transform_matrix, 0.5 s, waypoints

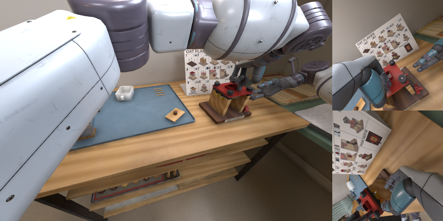R 733 -534 121, -19 98 3, 36 10 -93, 41, tips 21 28 153, 34 89 155, 9 89 154. L 691 -395 164, 1 -1 -100, -99 -12 0, 0, tips 30 -55 100, 26 -59 153, 8 -54 93. Camera 263 -9 400, 78 -8 -62, -11 -99 0
right matrix: 0.914 0.359 -0.191 0.733 0.165 0.102 0.981 -0.534 0.372 -0.928 0.033 0.121; gripper: 0.041; thumb: 0.021 0.028 0.153; index: 0.034 0.089 0.155; middle: 0.009 0.089 0.154
left matrix: 0.123 -0.992 0.006 0.691 -0.992 -0.123 -0.007 -0.395 0.007 -0.005 -1.000 0.164; gripper: 0.000; thumb: 0.030 -0.055 0.100; index: 0.026 -0.059 0.153; middle: 0.008 -0.054 0.093

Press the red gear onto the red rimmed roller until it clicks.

right matrix: 0.914 0.358 -0.191 0.733 0.165 0.102 0.981 -0.534 0.371 -0.928 0.034 0.120; gripper: 0.056; thumb: 0.021 0.013 0.155; index: 0.031 0.105 0.156; middle: 0.008 0.081 0.146
left matrix: 0.123 -0.992 0.005 0.691 -0.992 -0.123 -0.007 -0.395 0.007 -0.005 -1.000 0.163; index: 0.025 -0.059 0.154; middle: 0.009 -0.054 0.093
